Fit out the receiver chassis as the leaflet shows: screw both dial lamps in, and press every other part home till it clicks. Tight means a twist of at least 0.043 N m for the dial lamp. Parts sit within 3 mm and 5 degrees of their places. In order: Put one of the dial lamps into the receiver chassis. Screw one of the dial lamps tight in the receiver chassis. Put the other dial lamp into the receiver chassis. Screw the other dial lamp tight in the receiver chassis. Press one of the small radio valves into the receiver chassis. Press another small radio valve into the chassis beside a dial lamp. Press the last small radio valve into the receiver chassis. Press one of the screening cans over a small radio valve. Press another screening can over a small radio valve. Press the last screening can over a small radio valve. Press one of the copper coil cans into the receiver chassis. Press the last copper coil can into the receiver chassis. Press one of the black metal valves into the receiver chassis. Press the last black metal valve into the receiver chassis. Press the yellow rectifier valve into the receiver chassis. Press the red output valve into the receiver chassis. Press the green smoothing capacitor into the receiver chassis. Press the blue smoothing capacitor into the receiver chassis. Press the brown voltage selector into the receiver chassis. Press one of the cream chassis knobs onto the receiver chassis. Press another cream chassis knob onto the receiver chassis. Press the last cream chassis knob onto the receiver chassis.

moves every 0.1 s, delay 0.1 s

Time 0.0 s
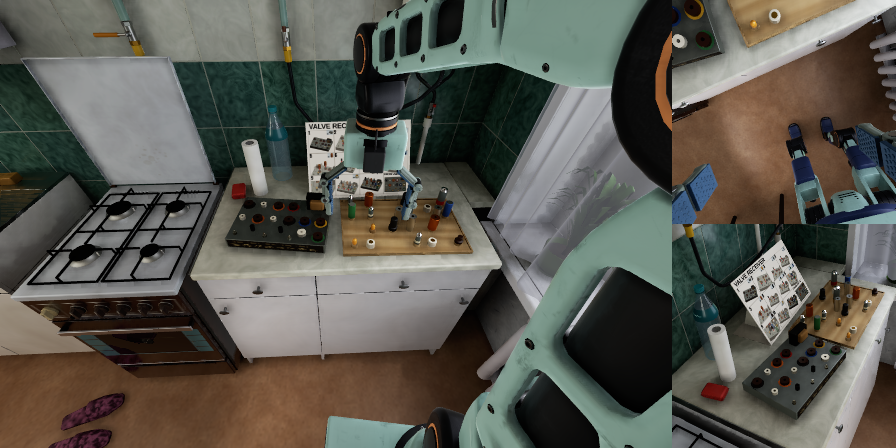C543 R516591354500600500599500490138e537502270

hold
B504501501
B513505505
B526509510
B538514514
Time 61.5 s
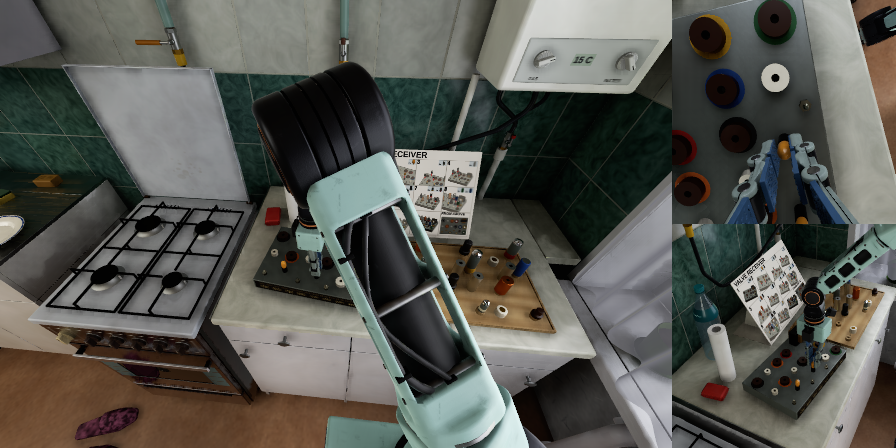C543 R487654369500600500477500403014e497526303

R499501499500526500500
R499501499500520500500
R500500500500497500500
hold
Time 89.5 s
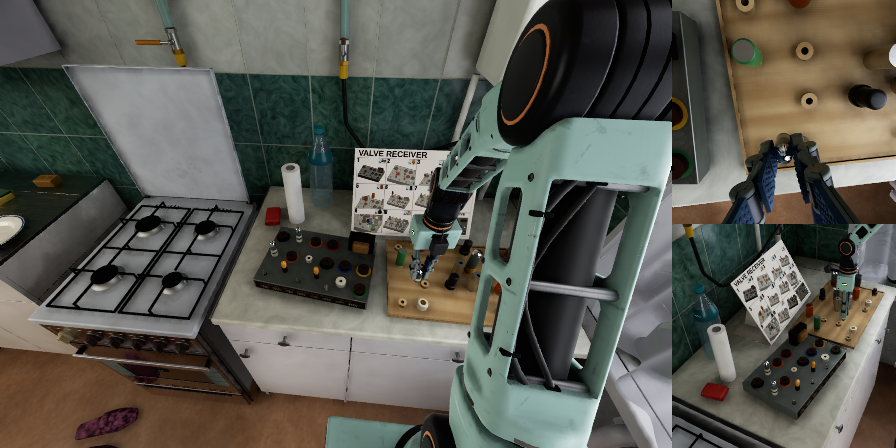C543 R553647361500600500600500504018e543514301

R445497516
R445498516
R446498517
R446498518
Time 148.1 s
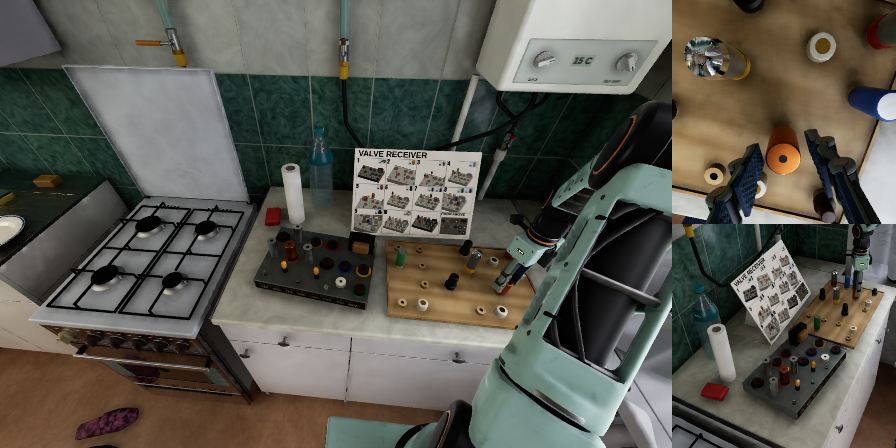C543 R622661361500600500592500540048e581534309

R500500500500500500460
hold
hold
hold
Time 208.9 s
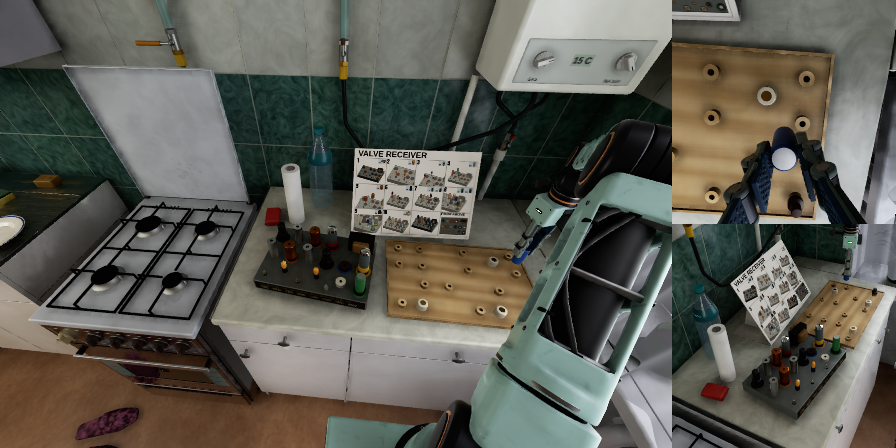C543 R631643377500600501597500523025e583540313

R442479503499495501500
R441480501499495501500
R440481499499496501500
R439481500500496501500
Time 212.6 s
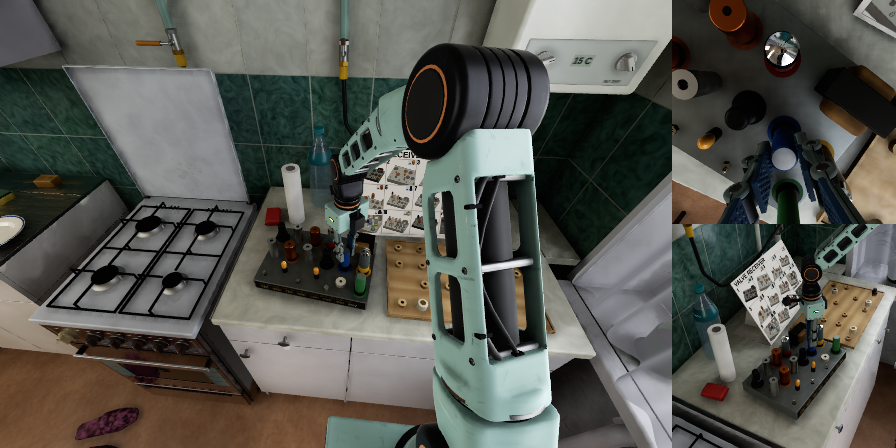C543 R507649378500600500579500561025e530523314

R499508500
R499510500
R499511500
R499511500
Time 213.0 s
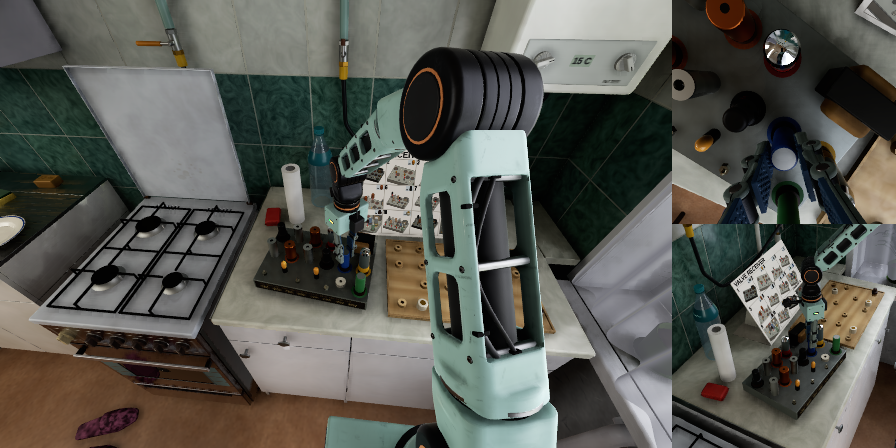C543 R507650378500600500579500561025e529524315

R499514500
R499501500
hold
hold
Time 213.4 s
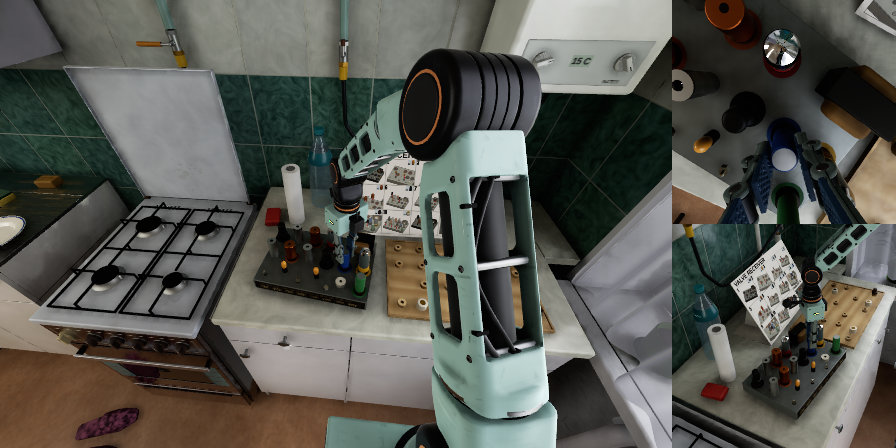C544 R507650378500600500579500561025e530524314

hold
hold
hold
R499500500500500501514
R499500500500500501511
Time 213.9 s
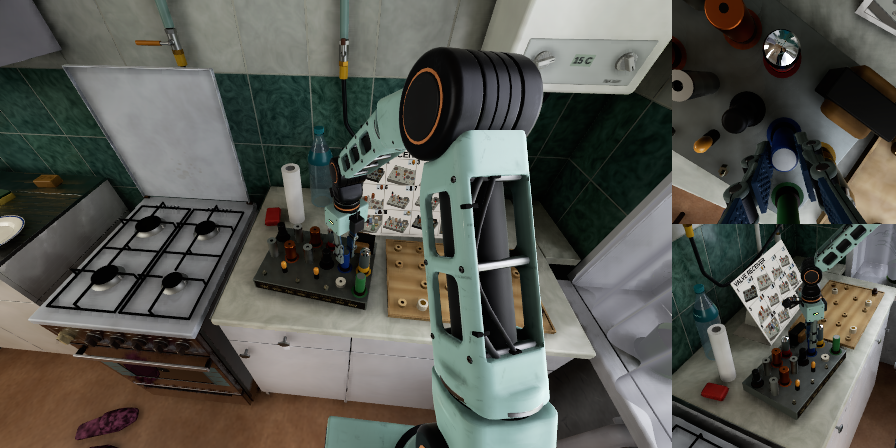C543 R507650378500600500579500561025e529524314

hold
hold
hold
hold
R501489499
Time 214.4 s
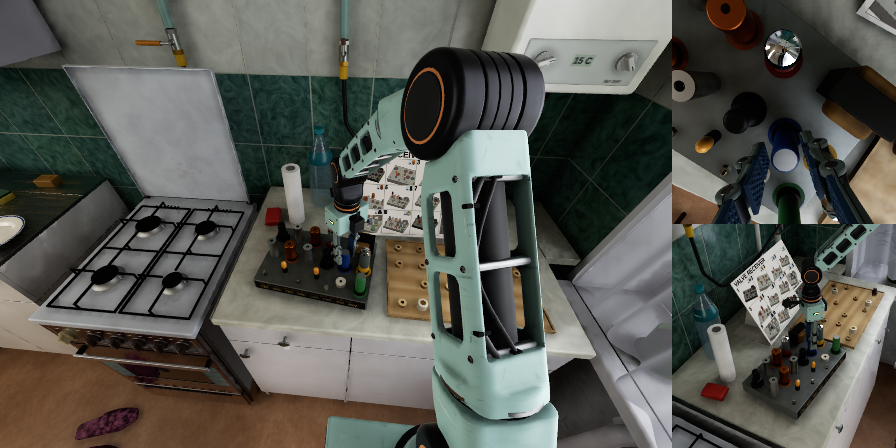C543 R507650378499600500579500561037e530524314

R501476499
R501464499500501500500
R503456499500502500497
R511448497500504500500
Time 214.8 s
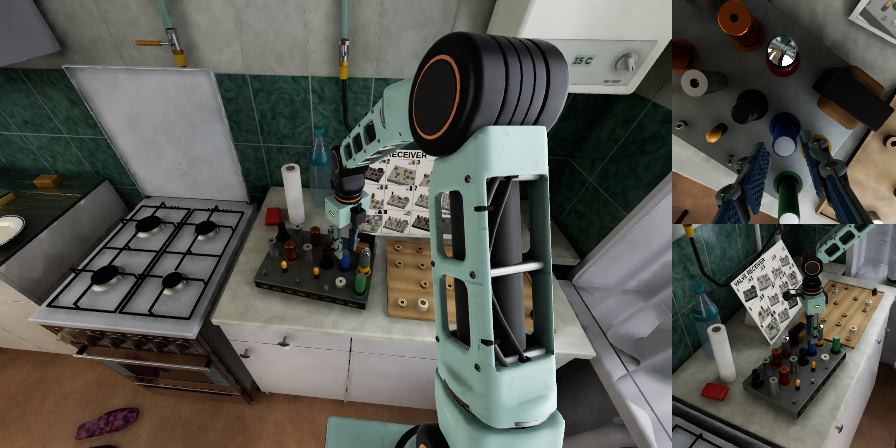C543 R508638377499600500580500560037e531518307

R522446494499505500500
R538462490499506500500
R551483486499506500500
R559502484499506500500
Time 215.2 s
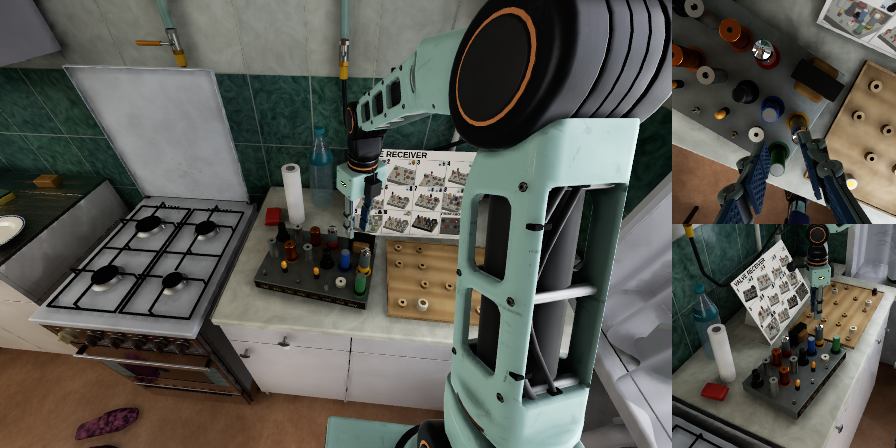C543 R517620375499600501584500555034e535512298

R562512484500506499500
R562518484500506499500
R562518485499505500500
R562518484499505500500
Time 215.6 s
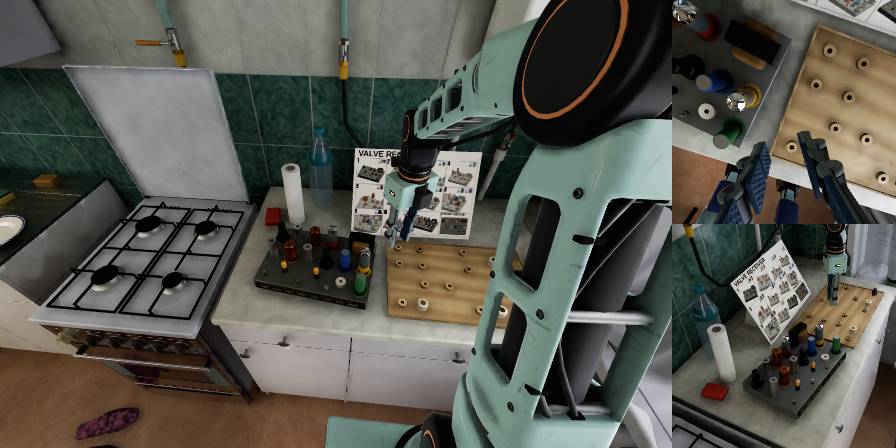C543 R546625367499600500589500546034e544509292

R561518483500506499500
R561517483500506499500
R562517482500505499500
R563518484500505499500
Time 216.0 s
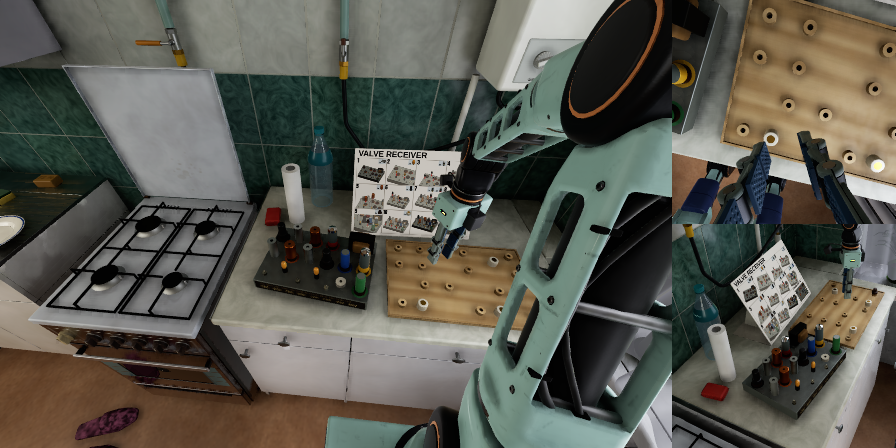C543 R570631361499600500592501539034e551510292

R563519483500506499500
R561519483500506500500
R560518483500506500500
R561518484500506499500
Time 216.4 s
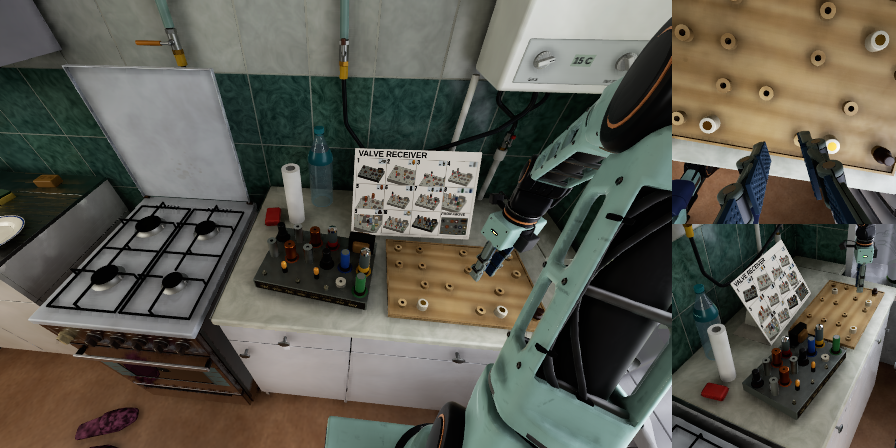C543 R597640353499600500595501532034e562514295

R561519485500505499500
R558519485500505499500
R553518485500506499500
R542517488501506499500
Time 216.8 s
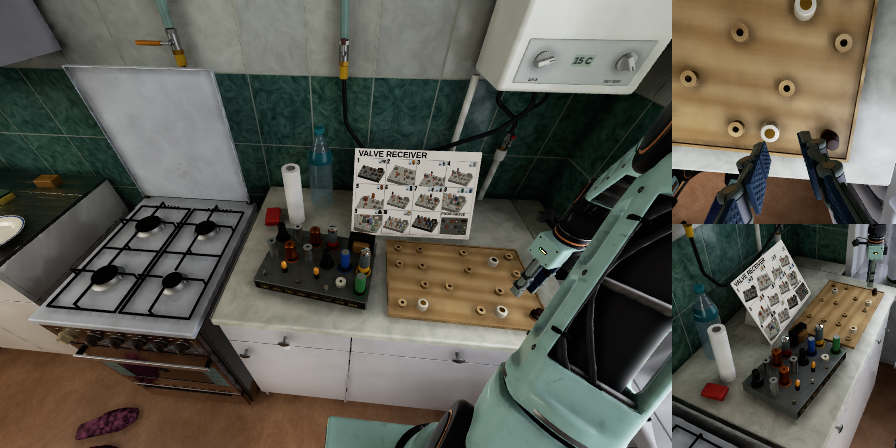C543 R623648346499600500597502524034e576522298

R529517491501505499500
R515516495500504499500
R506513499500503499500
R500507500500502499500
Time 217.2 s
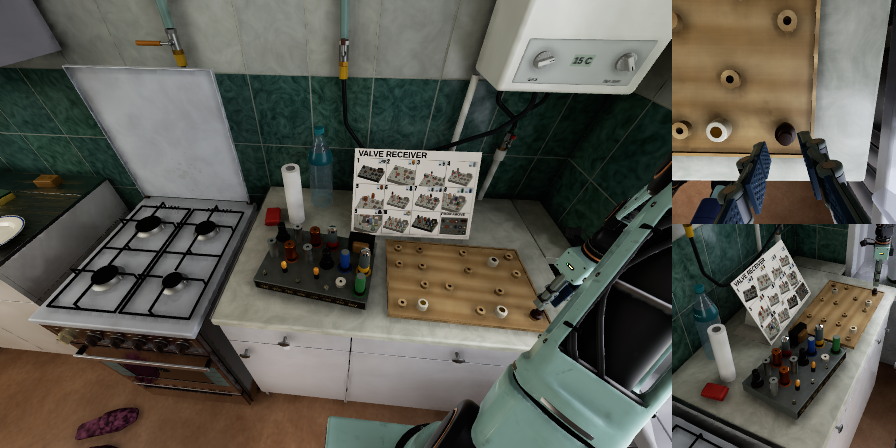C543 R637656342499600500599501515034e586530300

R499502500
hold
hold
R499506500
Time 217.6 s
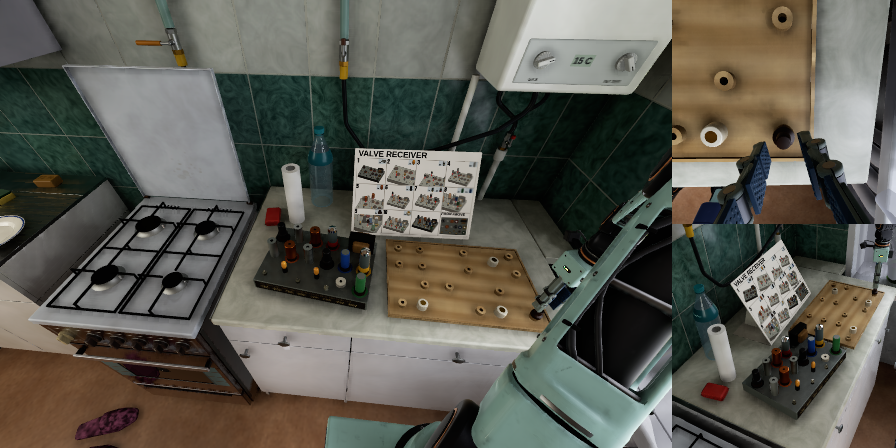C543 R638657342499600500599501514034e586530300

R499511499
R499514499
R499512500
R500510500
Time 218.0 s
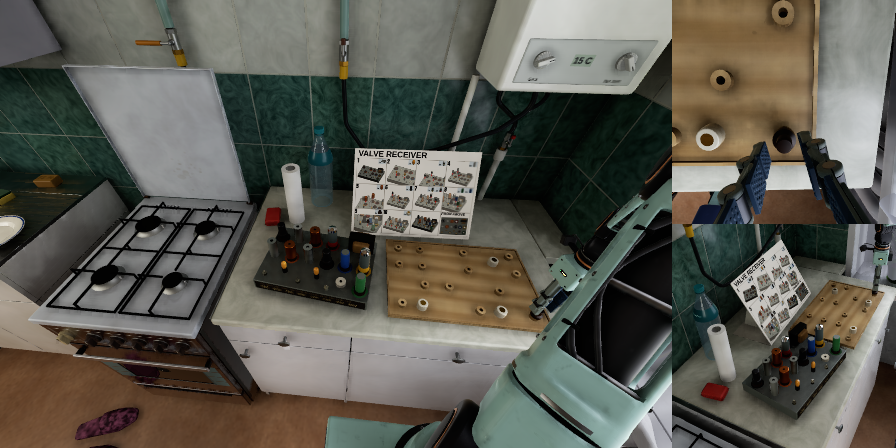C543 R637661342499600500599501514034e587532301

R500507500
R500504500
hold
hold
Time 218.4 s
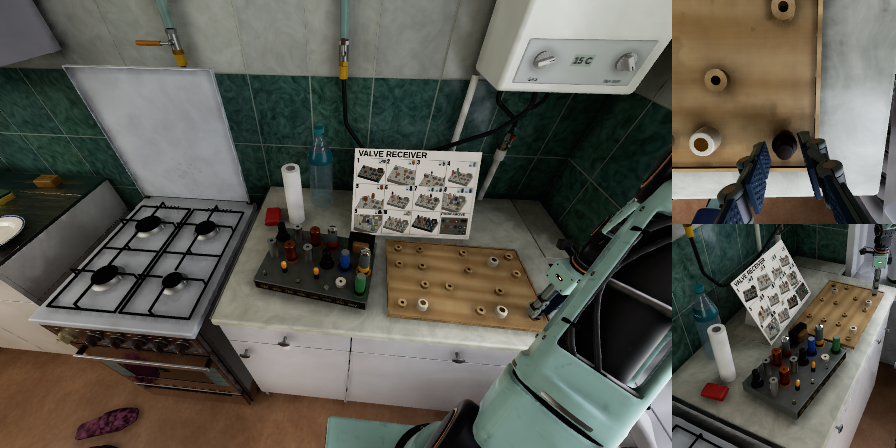C543 R637665342499600500599501514034e588534302

R500500500500500500466
hold
hold
hold
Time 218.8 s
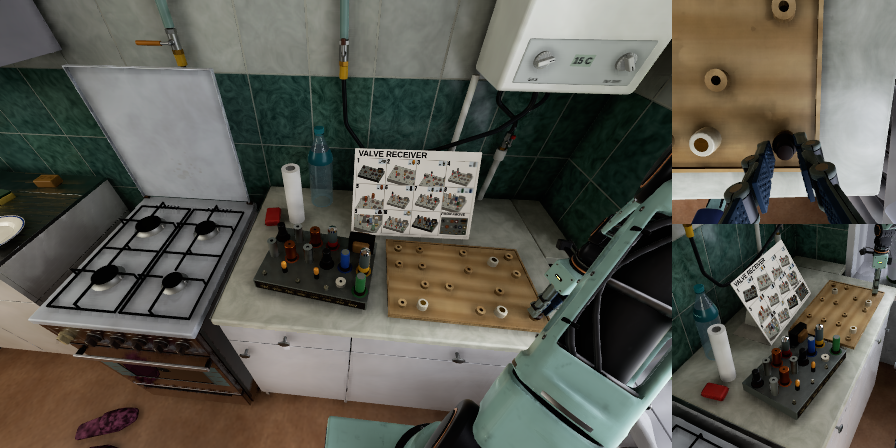C543 R637665342499600500599501514019e588534302

hold
hold
hold
hold
R500490500
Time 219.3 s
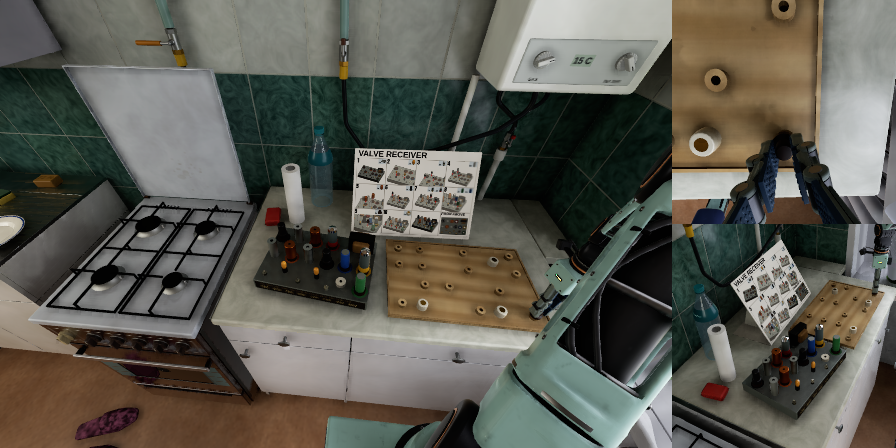C543 R637665342499600500599501514016e588534302

R499479501
R491470502
R481467503
R464470506
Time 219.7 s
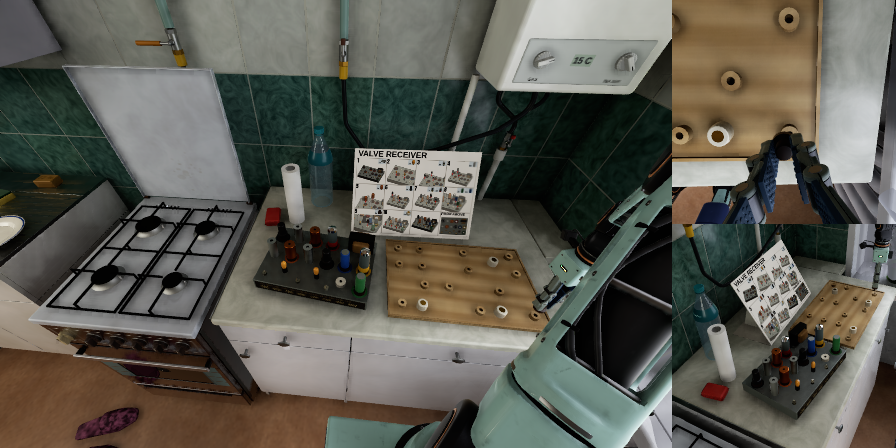C543 R634655342500600500599500514016e584529300

R449476508500499500500
R442481509
R441483510
R440484510
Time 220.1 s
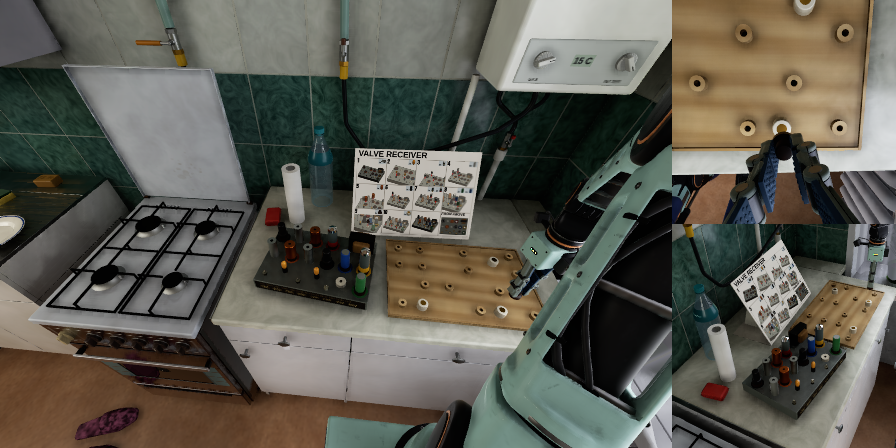C543 R612644346501600501599499515016e570518296

R440484510
R439484509499499501500
R438484509
R438485509
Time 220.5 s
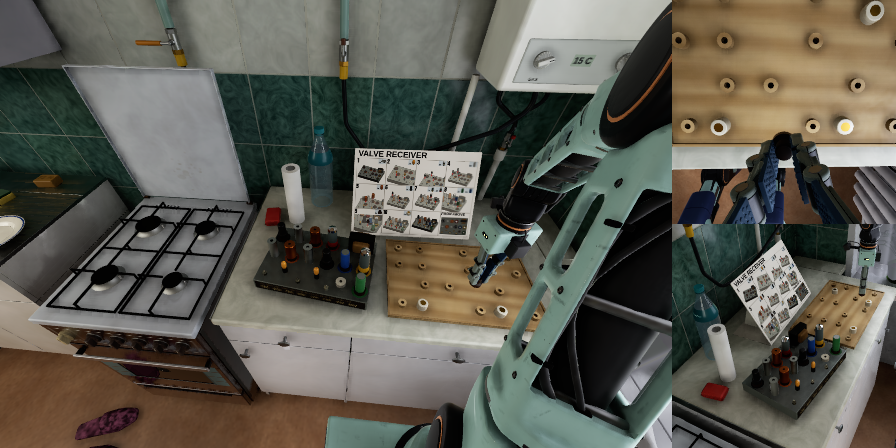C543 R582636351501600500599499516016e553509290

R439485509
R438485509500499501500
R438485508
R439486510
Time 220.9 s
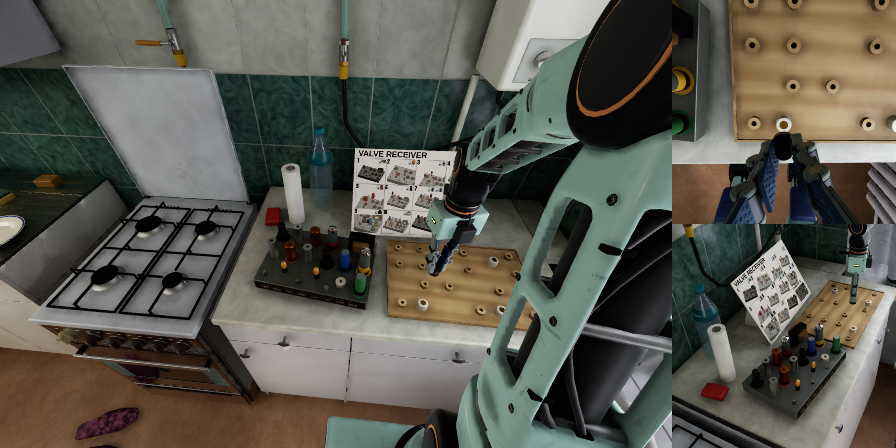C543 R559631354501600500599499516016e545507286

R439488512
R438492512500499501500
R439499510
R441508509
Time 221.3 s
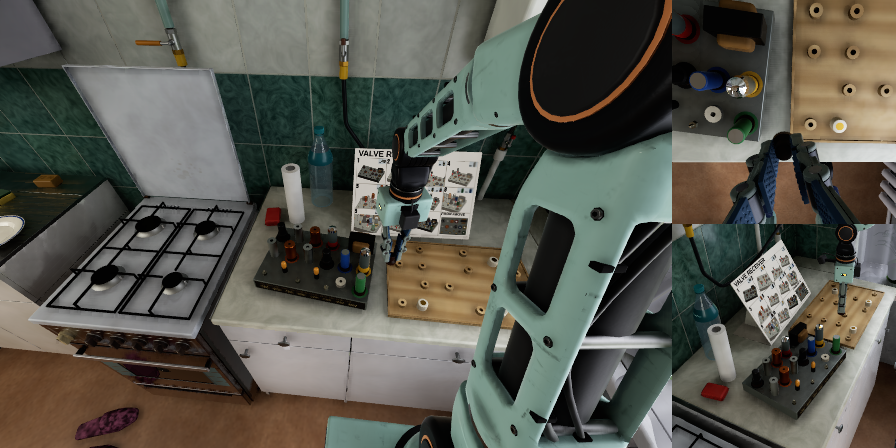C543 R528626359501600500599500517016e536507287

R445518509
R453530508
R463539506501499501500
R477540503
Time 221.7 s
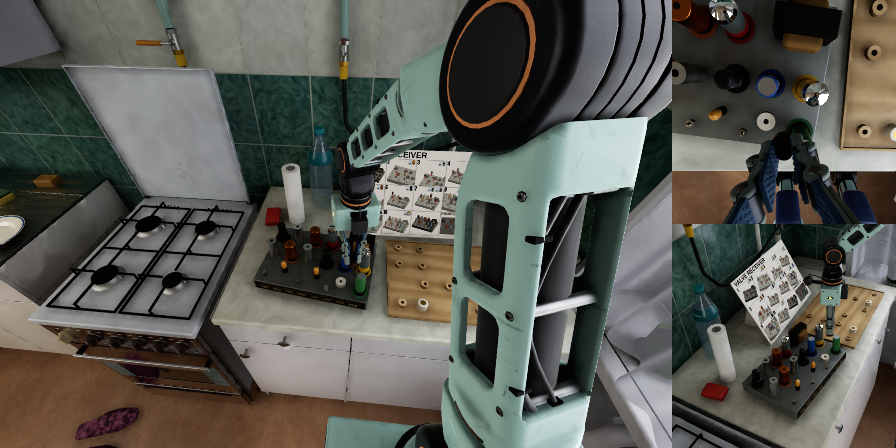C543 R507638362500600500598500518016e529512299

R489534502
R497525501
R500516500
R500508499
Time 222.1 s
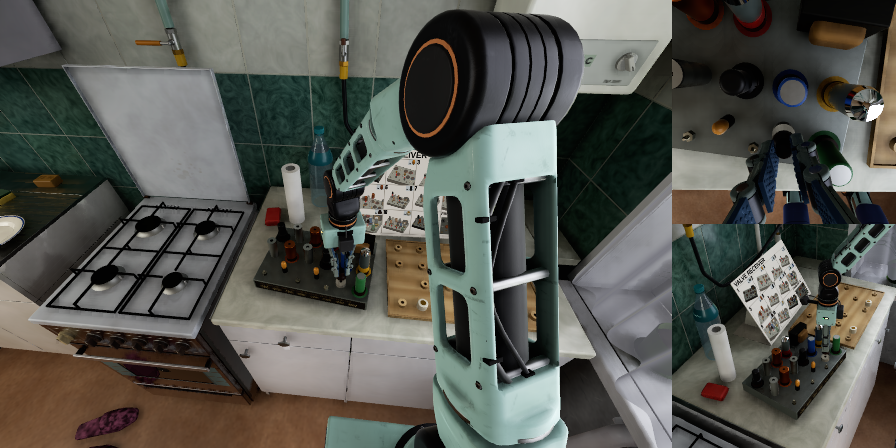C543 R504650363500600500598500518016e527517305

R500503499500499500500
R500500500
hold
hold
